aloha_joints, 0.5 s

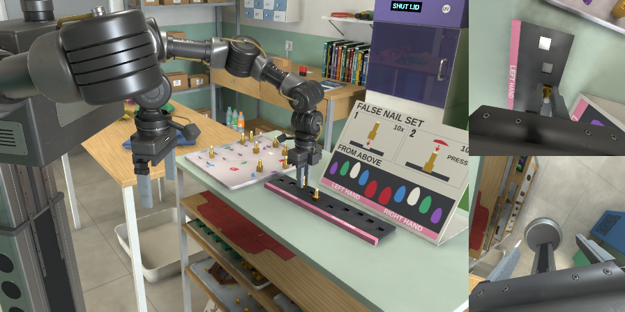R joints 103 20 -90 138 -84 12 -152, 362 -135 1097, 0 0 -100, 0 -100 0, 110. L joints 83 30 -113 57 -64 9 83, 620 367 883, 0 0 -100, 61 80 0, 17. Torso joints 830. Base. Camera 685 -816 1489, -22 89 -40, 97 23 -1
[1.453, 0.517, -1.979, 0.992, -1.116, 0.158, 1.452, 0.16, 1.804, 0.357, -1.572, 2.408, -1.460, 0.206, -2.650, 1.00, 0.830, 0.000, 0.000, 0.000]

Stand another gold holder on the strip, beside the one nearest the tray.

[1.467, 0.528, -1.975, 1.009, -1.134, 0.162, 1.454, 0.25, 1.805, 0.356, -1.571, 2.409, -1.460, 0.206, -2.649, 1.00, 0.830, 0.000, 0.000, 0.000]
